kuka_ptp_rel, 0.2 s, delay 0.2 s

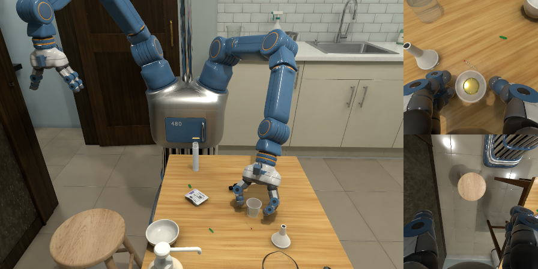R joints 3 16 -21 92 -14 66 -107, 432 -394 305, 0 0 -100, 0 100 0, 115, tips 0 -72 116, 15 70 117, -15 70 117. L joints 26 63 16 76 -8 9 43, 676 238 38, 58 -27 -77, -42 -91 0, 56, tips 0 40 116, 15 -39 118, -15 -39 118. Torso joints 148. Camera 1264 104 579, -88 -2 -48, -3 100 0

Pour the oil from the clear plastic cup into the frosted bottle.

L: GRIP(45.5)
L: SET_thumb({thumb_x 0.0, thumb_y -3.8, thumb_z 0.0})
L: SET_index({index_x 0.0, index_y 4.4, index_z 0.0})
L: SET_middle({middle_x 0.0, middle_y 4.4, middle_z 0.0})
